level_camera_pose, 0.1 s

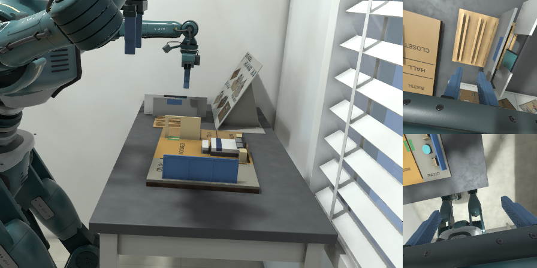R -139 108 931, 0 100 0, 3 0 -100, 110. L -35 321 1614, -1 100 0, -2 0 100, 28. Base. Camera 487, 2 31 95, 100 -7 0
R465527483500600500503500400110 L491580654499600500498500600028 B500500500

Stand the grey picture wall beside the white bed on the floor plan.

L491582664500600500497500600028
